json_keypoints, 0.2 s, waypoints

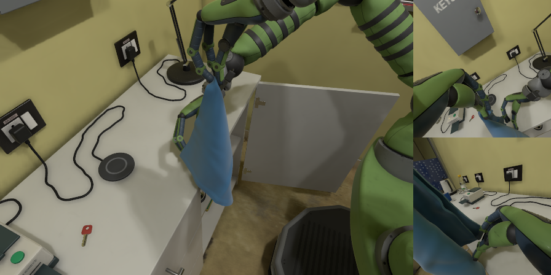R 609 153 883, -39 60 -69, 84 55 0, 25, tips 15 21 147, 23 61 143, 6 61 143. L 564 166 1131, 18 0 -98, -98 -1 -18, 0, tips 11 -30 146, 24 -40 143, 5 -46 145. Camera 412 539 1379, 29 -63 -72, -91 -41 0
{"right": {"points": [655.8, 81.0, 966.2, 590.0, 141.3, 882.8, 627.6, 165.7, 882.9], "thumb": [14.7, 21.0, 146.7], "index": [22.8, 60.8, 143.4], "middle": [6.0, 60.9, 143.2]}, "left": {"points": [542.8, 165.5, 1249.6, 554.0, 165.6, 1129.7, 573.7, 165.7, 1133.2], "thumb": [11.5, -29.8, 145.9], "index": [23.7, -40.2, 143.4], "middle": [5.2, -46.3, 145.1]}}

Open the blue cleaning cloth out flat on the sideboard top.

{"right": {"points": [656.4, 80.8, 967.0, 590.9, 141.2, 883.6, 628.1, 165.4, 883.8], "thumb": [14.8, 20.7, 146.7], "index": [22.8, 61.0, 143.5], "middle": [6.0, 61.3, 143.1]}, "left": {"points": [543.1, 166.4, 1250.3, 554.1, 166.7, 1130.4, 573.8, 166.7, 1133.9], "thumb": [16.8, -65.6, 140.1], "index": [16.7, -23.3, 132.5], "middle": [4.9, -32.6, 138.0]}}
